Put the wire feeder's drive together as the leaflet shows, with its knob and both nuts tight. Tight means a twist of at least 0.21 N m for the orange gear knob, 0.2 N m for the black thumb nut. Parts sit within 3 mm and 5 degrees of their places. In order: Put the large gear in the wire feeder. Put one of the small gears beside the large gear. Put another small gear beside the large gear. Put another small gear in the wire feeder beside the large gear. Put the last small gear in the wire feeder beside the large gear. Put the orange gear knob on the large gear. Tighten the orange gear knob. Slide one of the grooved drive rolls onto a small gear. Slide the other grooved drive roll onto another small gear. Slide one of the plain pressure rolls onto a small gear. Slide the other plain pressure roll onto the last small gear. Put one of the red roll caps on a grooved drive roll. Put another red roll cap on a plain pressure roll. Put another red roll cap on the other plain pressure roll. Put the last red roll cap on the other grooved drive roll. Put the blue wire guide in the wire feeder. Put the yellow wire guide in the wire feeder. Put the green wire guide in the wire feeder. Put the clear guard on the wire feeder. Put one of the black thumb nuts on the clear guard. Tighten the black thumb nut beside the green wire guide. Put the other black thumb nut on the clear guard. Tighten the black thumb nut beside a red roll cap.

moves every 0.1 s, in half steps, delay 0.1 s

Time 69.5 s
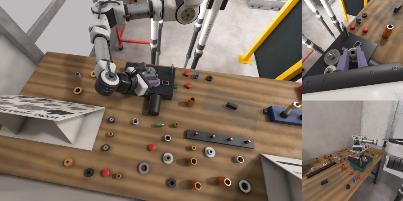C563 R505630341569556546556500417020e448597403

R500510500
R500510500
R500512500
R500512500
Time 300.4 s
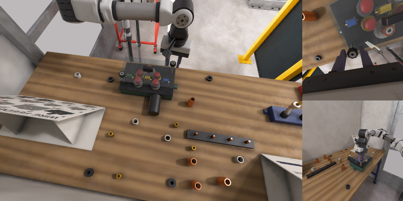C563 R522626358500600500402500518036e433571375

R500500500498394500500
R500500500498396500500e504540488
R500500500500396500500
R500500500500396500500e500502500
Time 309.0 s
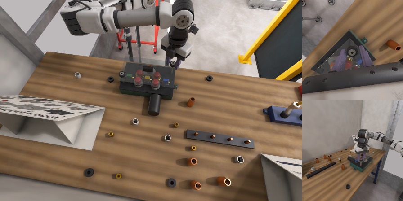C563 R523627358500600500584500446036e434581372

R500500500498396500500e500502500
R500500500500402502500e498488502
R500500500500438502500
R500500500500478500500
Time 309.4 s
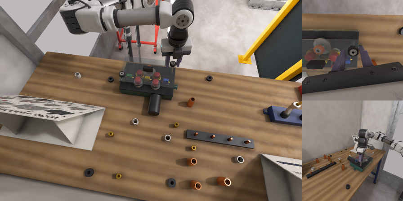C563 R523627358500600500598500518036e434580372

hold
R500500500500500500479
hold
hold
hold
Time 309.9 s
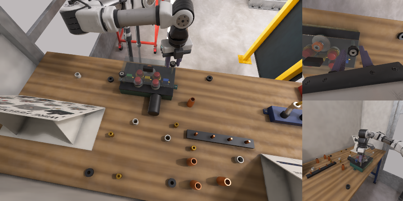C563 R523627358500600500598500520036e434580372

hold
hold
hold
hold
R496500500500544500500
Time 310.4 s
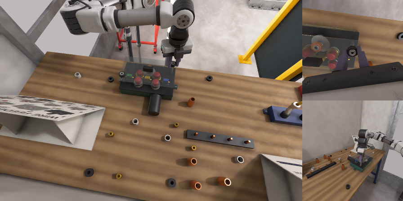C563 R523627358500600500598500519025e434581372

R496500500500588500500
R498500500500606500500
R498500500502608500500
R500500500502606500500
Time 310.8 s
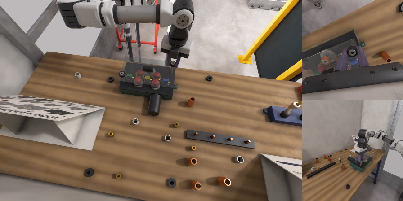C563 R523627358500600500587500450025e433574374

R500500500500606500500
R502500500500606498500
R502500498502606498500
R502500498502606498500e502490504
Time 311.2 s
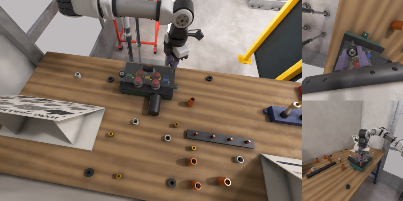C563 R522627358499600500526500403025e434565378

R504500496500606498500e500500500
R504500496500606498500e500514494
R504500494500606498500e500504498
R504500494500606498500e502488504
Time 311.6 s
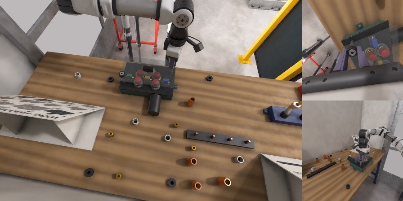C563 R522627359499600500458500409025e434566377

R504500492500606498500e500500500
R502500492500606498500e498506498
R502500492500606498500e498512496
R502500490498608498500e500498502
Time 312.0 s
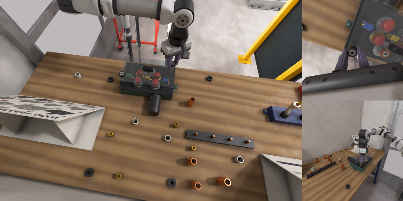C563 R523627359499600501406499465025e434565377

R500500490498604498500e498506500
R500500490498584498500e496510498
R498500490498564498500e498500502
R498500490498556498500
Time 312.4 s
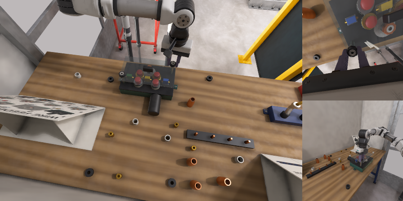C563 R523627359500600501407499537025e434566377

R498500490498556500500e498498502
R496500490498556500500e496516496
R496500490498552500500e496506500
R496500490498534500500e498498502
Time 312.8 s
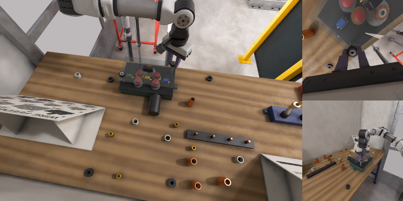C563 R523627359500600501428499569025e434566377

hold
hold
hold
R500500498500500500500
hold
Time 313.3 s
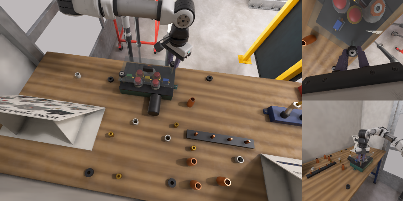C563 R523627359500600501431500573025e434566377

hold
hold
R500500500
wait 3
R500500500500500500511
hold
hold
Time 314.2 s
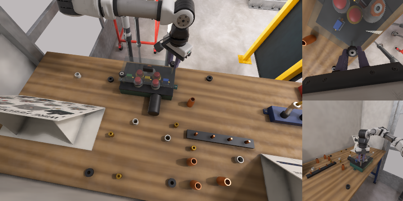C563 R523627359500600501431499573025e434566377

hold
hold
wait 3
R498474500498502500500
R498446506498502500524
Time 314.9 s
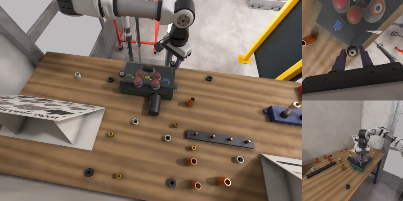C563 R523626359500600501431499573036e434565377

R501430526
R505426544e504484506
R508428556e508498496
R508434558500500500500e510490498
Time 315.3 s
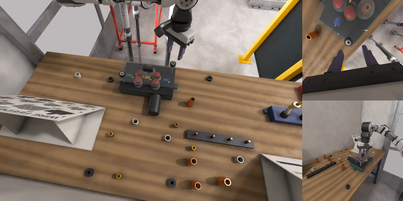C563 R524613364500600499432500573057e434561379

R507444552
R507456540
R505476522
hold
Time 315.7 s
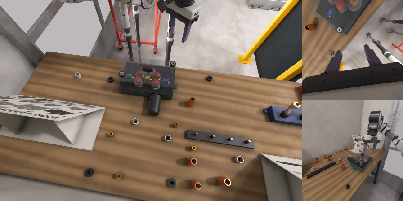C563 R526600375500600499432501573060e436556380

hold
hold
hold
hold
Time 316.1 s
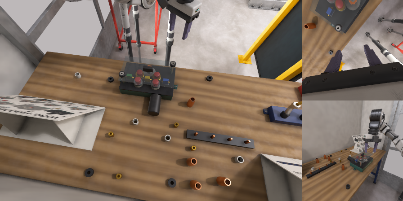C563 R526599376500600499432501573060e436556380

hold
hold
hold
hold
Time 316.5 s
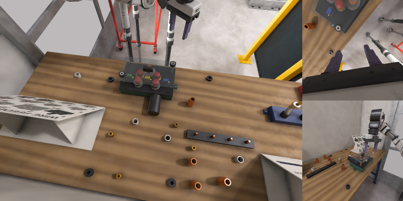C563 R526599375500600499432501573060e436556380

hold
hold
hold
hold
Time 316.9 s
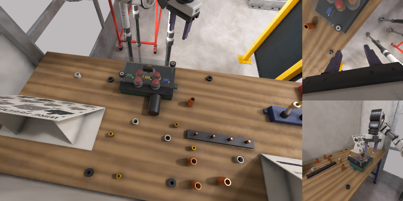C563 R526599375500600499432501573060e436556380

done
